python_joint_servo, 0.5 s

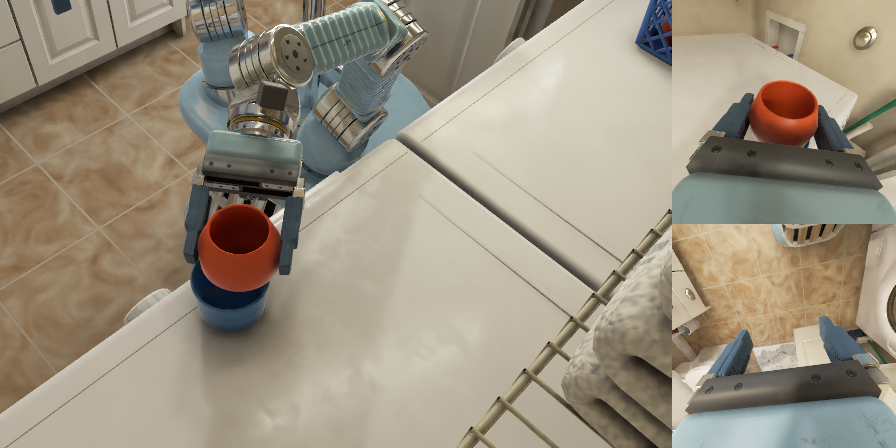R joints -51 9 -34 76 -15 103 14, 424 -202 905, 0 0 -100, 0 100 0, 94. L joints 4 9 2 60 -65 46 -137, 602 519 1079, 74 62 -26, 64 -77 0, 81. Torso joints 254. Camera 839 819 1645, -47 -37 -80, -70 71 9
right.servo_j([-0.891, 0.155, -0.595, 1.318, -0.255, 1.791, 0.252])
right.gripper.move(0.094)
left.servo_j([0.066, 0.164, 0.037, 1.042, -1.141, 0.796, -2.395])
left.gripper.move(0.081)
torso.move(0.254)

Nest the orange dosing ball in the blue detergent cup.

left.servo_j([0.053, 0.211, 0.042, 0.985, -1.148, 0.811, -2.398])
left.gripper.move(0.076)
